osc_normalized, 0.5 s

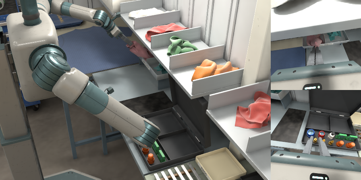R 408 -60 94, 71 0 -71, 0 -100 0, 26. L 609 467 229, 66 0 -75, 0 -100 0, 3. Base. Camera 7 -1286 1191, 28 77 -58, 94 -35 -2

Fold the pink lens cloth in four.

[0.000, 0.000, 0.000, 0.000, 0.000, 0.000, 0.60, -0.309, -0.267, 0.194, 0.005, 0.232, 0.004, 0.99, 0.000, 0.000, 0.000]
